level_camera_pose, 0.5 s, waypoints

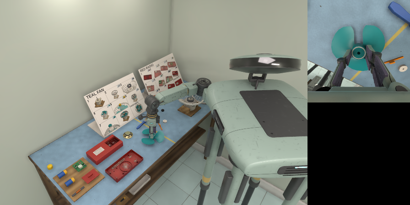R -13 1002 1052, 0 100 0, 9 0 100, 39. Base. Camera 1043, 0 58 81, 100 0 0
R497750513500600500509500600039 B500500500

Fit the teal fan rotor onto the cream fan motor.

R509730526500600500509500600031
